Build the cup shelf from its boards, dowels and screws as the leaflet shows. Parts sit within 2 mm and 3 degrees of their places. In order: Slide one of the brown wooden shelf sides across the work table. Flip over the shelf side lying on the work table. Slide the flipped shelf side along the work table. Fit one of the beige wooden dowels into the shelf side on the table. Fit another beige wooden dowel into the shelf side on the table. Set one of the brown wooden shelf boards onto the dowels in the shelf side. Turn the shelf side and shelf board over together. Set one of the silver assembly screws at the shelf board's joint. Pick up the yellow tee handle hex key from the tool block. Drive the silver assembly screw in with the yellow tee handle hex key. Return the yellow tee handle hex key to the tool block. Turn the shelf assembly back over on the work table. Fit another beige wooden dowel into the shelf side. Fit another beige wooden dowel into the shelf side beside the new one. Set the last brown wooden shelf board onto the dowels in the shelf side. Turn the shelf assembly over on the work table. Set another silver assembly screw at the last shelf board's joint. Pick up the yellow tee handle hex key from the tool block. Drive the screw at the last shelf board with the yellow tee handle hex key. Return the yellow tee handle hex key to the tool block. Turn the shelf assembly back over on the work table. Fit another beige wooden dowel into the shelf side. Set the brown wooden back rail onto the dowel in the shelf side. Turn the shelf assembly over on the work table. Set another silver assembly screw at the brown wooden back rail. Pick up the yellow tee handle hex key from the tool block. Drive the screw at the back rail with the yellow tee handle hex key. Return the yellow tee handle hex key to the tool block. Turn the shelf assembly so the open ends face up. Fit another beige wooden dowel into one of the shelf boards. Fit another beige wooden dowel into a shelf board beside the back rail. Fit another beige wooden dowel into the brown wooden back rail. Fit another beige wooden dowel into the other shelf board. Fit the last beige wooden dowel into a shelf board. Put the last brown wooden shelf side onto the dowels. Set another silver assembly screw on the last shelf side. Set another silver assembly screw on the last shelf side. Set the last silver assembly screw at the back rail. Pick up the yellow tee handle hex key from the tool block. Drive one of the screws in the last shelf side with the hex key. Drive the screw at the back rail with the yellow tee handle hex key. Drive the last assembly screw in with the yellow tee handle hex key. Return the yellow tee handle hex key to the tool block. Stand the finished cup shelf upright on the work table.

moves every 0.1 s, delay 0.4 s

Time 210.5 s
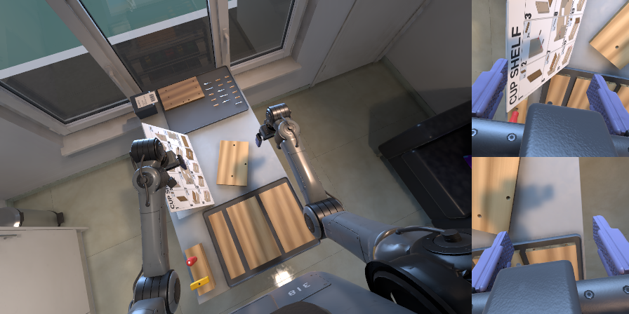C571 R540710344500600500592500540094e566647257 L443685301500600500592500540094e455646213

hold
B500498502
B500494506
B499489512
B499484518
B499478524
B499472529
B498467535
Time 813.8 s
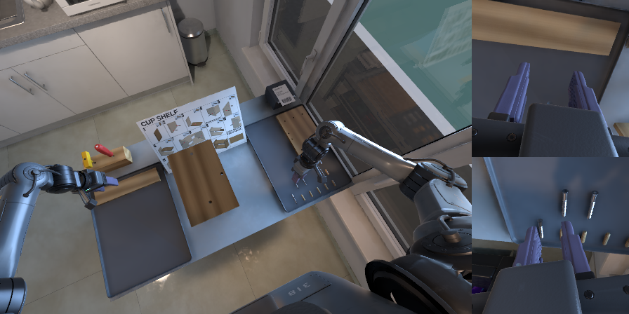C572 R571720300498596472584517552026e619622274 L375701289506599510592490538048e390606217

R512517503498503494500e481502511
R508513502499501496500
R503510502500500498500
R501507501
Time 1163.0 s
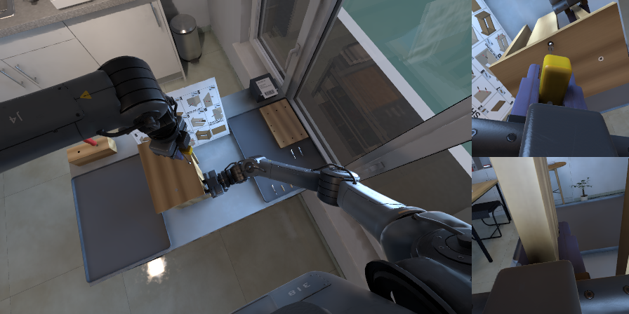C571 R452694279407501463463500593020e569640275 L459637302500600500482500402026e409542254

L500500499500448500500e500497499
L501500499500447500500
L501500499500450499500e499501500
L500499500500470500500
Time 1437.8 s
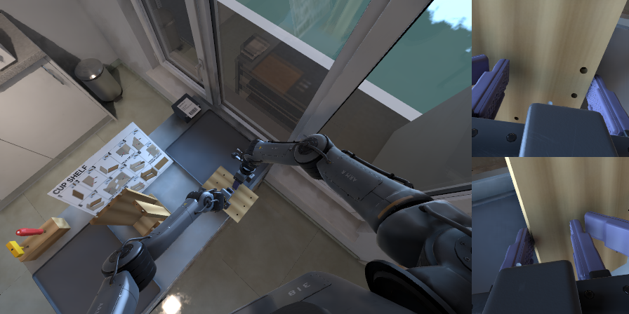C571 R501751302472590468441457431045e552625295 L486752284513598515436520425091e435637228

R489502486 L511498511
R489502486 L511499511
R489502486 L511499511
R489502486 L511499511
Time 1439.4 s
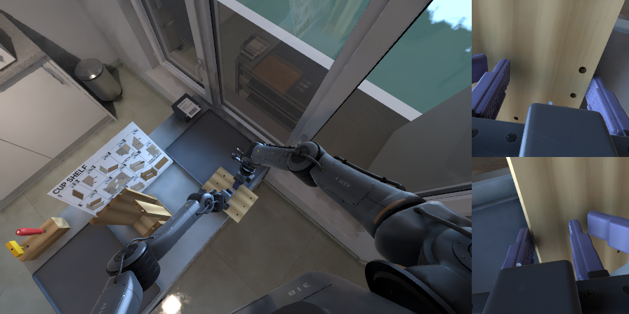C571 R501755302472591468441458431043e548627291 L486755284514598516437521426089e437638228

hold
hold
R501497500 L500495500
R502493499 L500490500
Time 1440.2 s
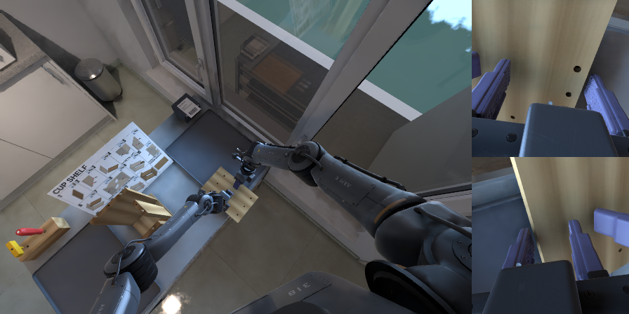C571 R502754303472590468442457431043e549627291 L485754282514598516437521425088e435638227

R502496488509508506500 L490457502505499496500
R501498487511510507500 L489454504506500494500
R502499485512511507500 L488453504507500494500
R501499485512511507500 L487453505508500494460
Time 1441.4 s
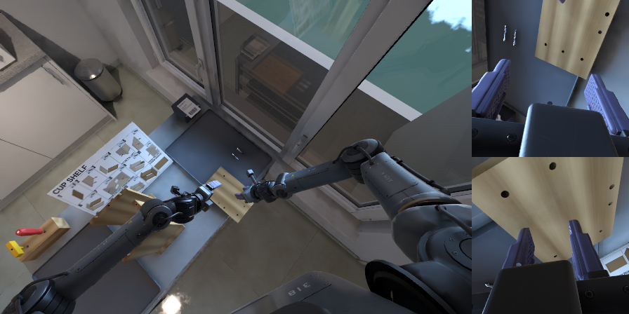C571 R505747290451586514428469438043e585627291 L474704286532586540445551433088e396623209

R506498486501509513500 L487456503514499490500
R508498486499508514500 L487460502513500490500
R508499488498508515500 L486463500513500489500
R507499488497507515500 L483467499514499489500
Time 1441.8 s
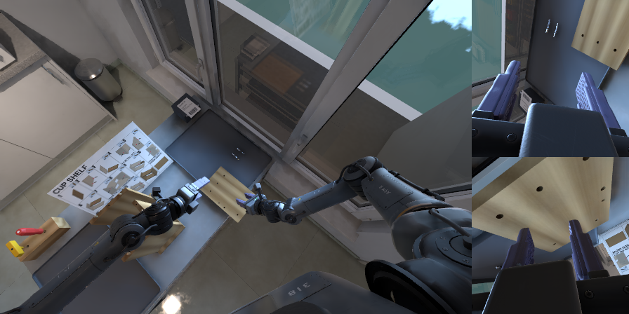C571 R506746284446576535422470445047e588634281 L467684287544570556456571446060e385614196

R507499487497507514500 L482471497514499489500
R508499487497508515500 L481473496514499489500
R508499487496508515500 L480473495515499489500
R509499487496508515500 L481473494514499489500
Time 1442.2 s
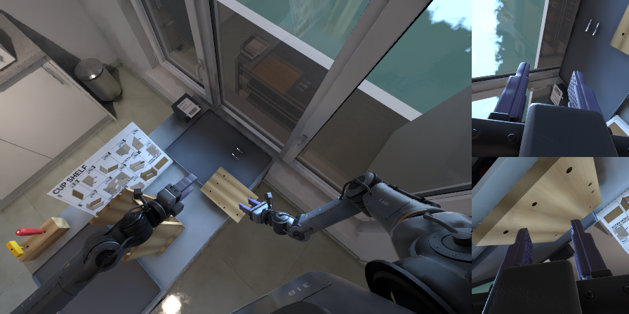C571 R509745278436564543423453456047e591639271 L462665288553550568469587461047e379606184

R509498489497508515500 L482475495513499490500
R509498489497507514500 L484478495512499491500
R508497490497507514500 L488483496509500493500
R508496492497507515500 L492489498507500495500
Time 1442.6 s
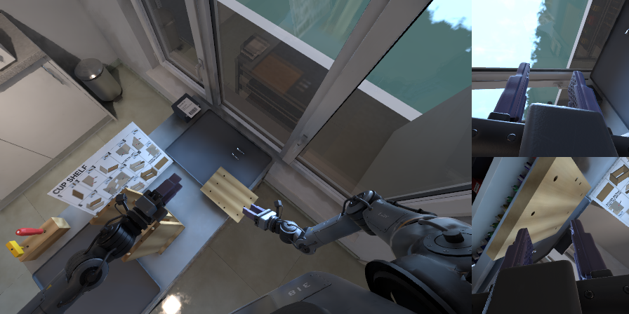C571 R513745272428551547432434468047e591644259 L453653286558525577484597480047e377600174

R505493494496506516500 L495495499
R503490499496506515500e476504465
R500488503496505515500e475502471
R499488503495504516500
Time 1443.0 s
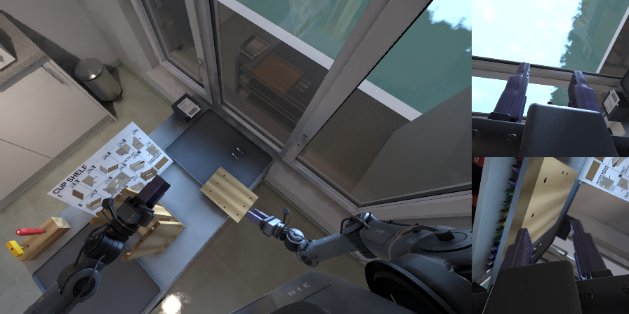C571 R517744267424537554446419479047e587648244 L447643284560504580497600496047e377598170

R500487503495504516500
R500486504495504515500
R500486505496504514500 L501500500
R499488505497504514500
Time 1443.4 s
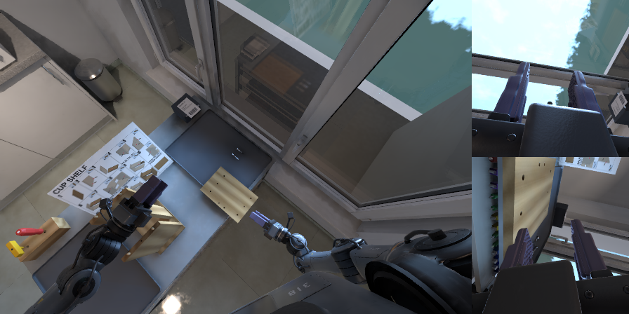C571 R518740266422522558466407488047e577650229 L445642283560501580500600500047e377598169

R499491502497503511500
R500493502498502507500
hold
hold
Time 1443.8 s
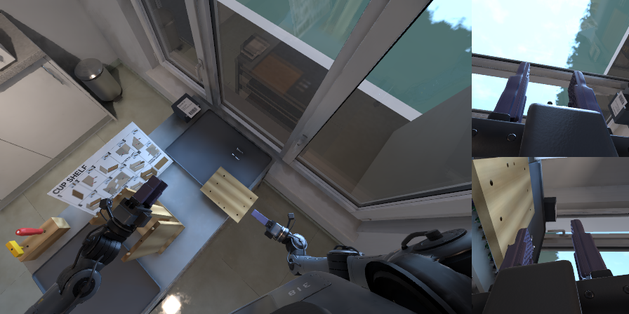C571 R518734268422508562488401497047e572650224 L446642284560500580500600500047e377598169

R500500501
hold
hold
R500502500 L500499500
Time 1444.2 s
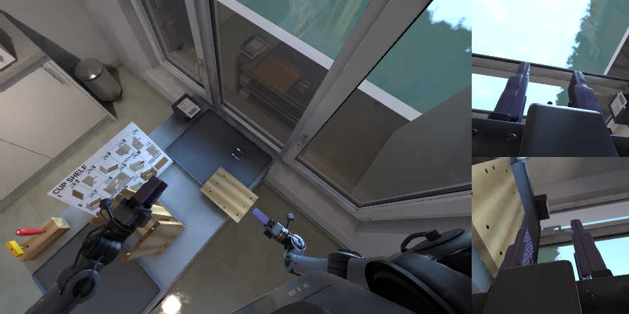C571 R518731268423501564500400500047e571650222 L446642283560501580500600500047e377598169

R500505500e500505500 Le498501501
R499508500e502510499 Le497503500
R500511499e501513499 Le497505499
R501514499e500514500 Le497506498
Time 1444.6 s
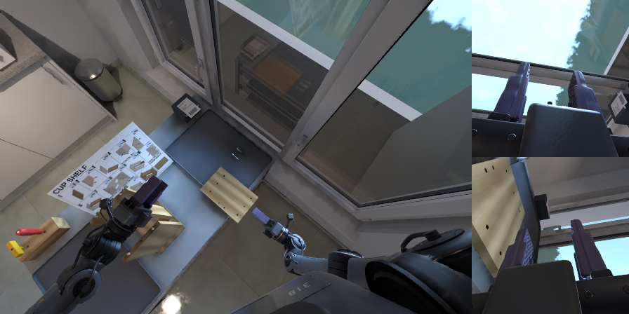C571 R518731269423501564499400500047e571650223 L446642283560501580500600500047e377598169

R500516500e500516500 Le497507497
R500518500e501518500 L500499500e497508497
R500519500e501519500 Le497509496
R500520500e500520500 Le498509496
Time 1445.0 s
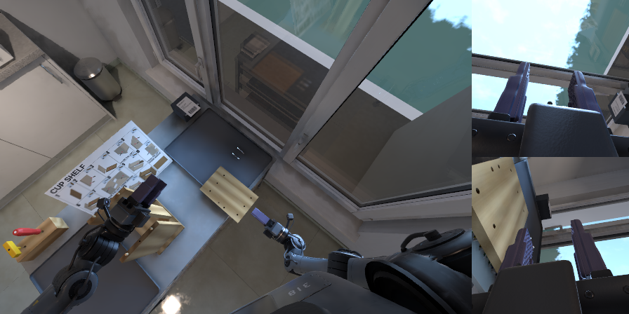C571 R521731265424501565499400500047e575650219 L449638281560501580500600500047e379596166

R500520500e500520500 Le497509497
R500519500e500520500 Le498509497
R500518500e500518500 Le498509497
R500517500e500516500 Le499508498
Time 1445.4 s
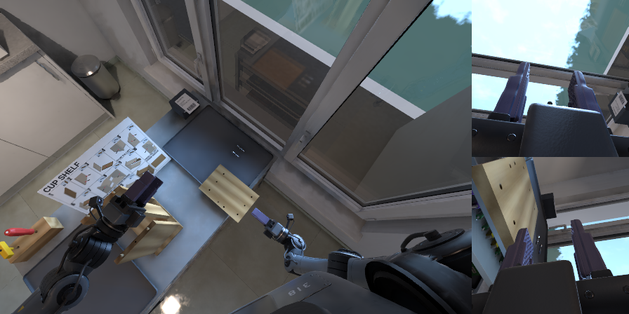C571 R517730266423501564499400500047e571649221 L445629281560501580499600500047e375591165

R500514500e500514500 Le499507498
R500512500e500512500 L500500500e499506499
R500509500e500509500 L500501500
R500505500
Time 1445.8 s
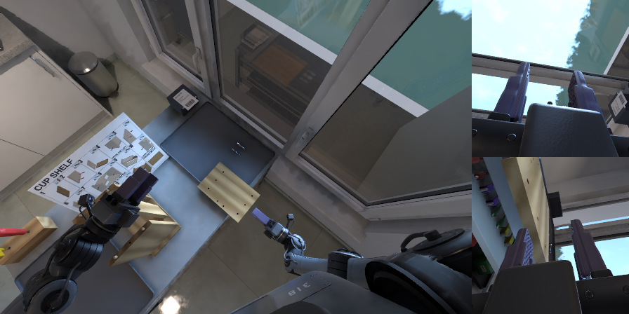C570 R519730267423501564499400500047e572649221 L446620282560501580500600500047e375585164

R500502500
hold
hold
hold
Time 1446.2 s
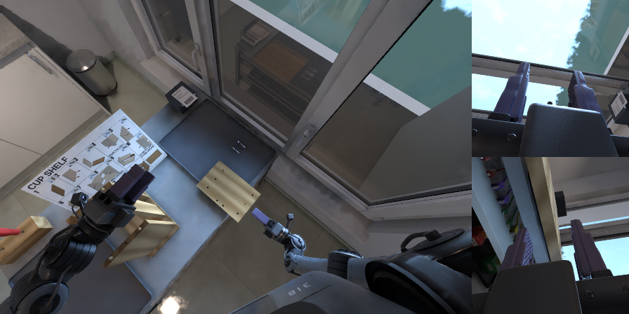C571 R515732266423501564499400500047e568651221 L443617282560501580500600500047e370584163

R496500503
R493500506
R489500510
R488500511
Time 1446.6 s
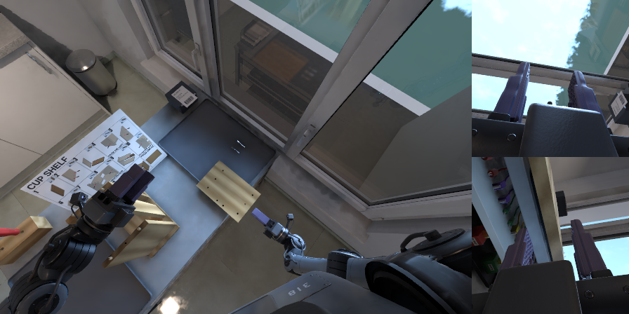C571 R515732266423501564499400500047e568650221 L443616282560501580500600500047e370584163

R487500512
R487500511500501500500
R486500512
R486500512500500501460
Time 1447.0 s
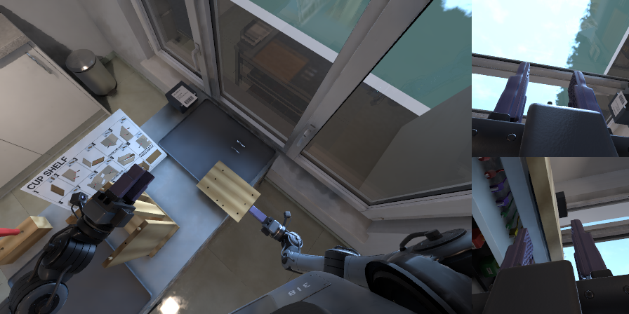C571 R511732270423501564499400500047e566650222 L443616282560501580500600500047e370584163

R490500510500500501460
R493500506500500500460
R497501501500500499460
R499500500500500500472
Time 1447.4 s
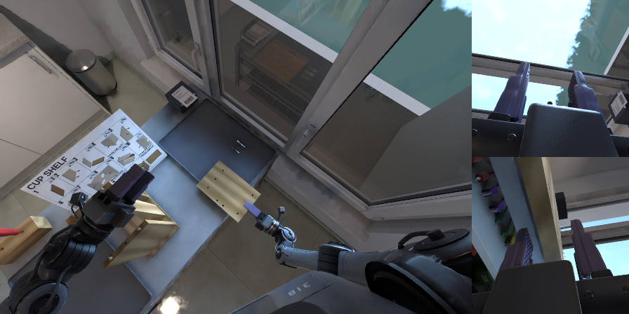C571 R505731275424500565500400500047e563651225 L442616282560501580500600500047e370584163

hold
hold
R500500500500500500500
hold
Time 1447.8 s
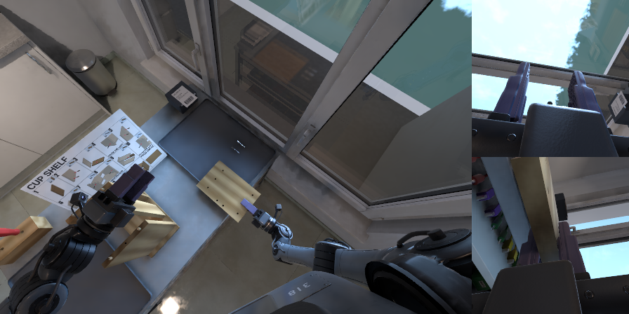C571 R503731277424500565500400500020e560651227 L443616282560501580500600500047e370584163

hold
R500498500
R500495500
R500490501501500500500e518501501
R500485501
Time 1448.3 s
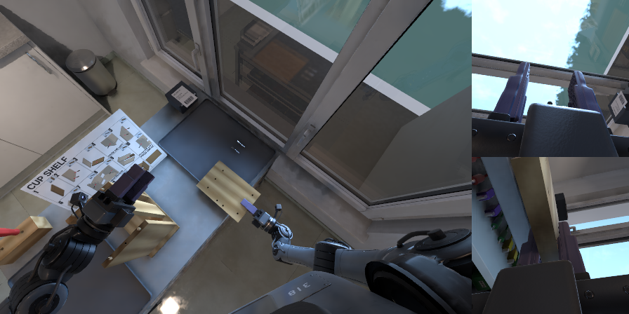C571 R503731277424500565500400500020e560651227 L442616282560501580500600500047e370584163

R499477501500499503500e543498512
R497469501497499505500
R495464503493500506500
R493461506490500507500
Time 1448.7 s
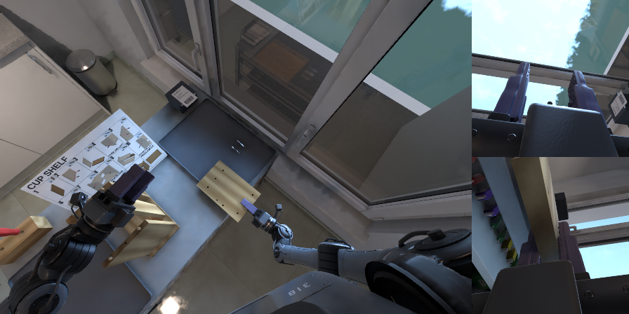C571 R503730277424501565499400501020e565651227 L442616282560501580500600500047e371584163

R491461507489500508500
R491463507488500508500
R491468507487501509500
R492474508487502508500
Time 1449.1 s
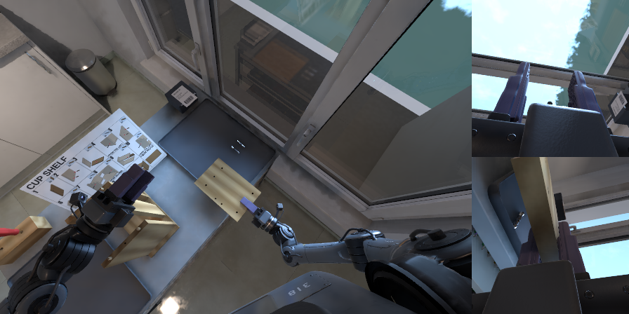C571 R502719278425504566501400508020e587648236 L443616282560501580500600500047e370583163

R491478508486503507500e509493511
R491480507485503507500
R490481506485503508500
R491480505486503507500
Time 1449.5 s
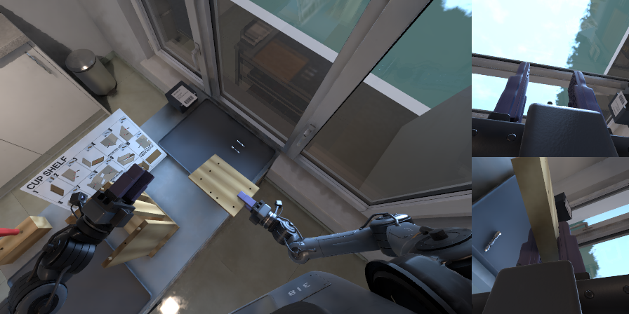C571 R498704281425511565511405529020e601642245 L443616282560501580500600500047e370583163

R491480506486503507500
R491482506487503507500
R491482506487503506500
R491481505486503506500 L500500500
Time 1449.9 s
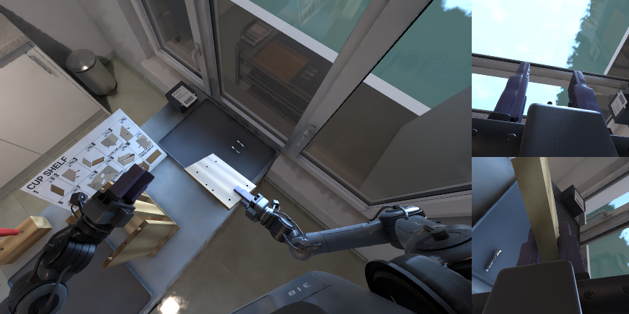C571 R494696283427522565520417551020e606639249 L443616282560501580500600500047e370584163

R491481506486503508500
R491482506487504509500
R493484506487505508500
R493486505488506507500
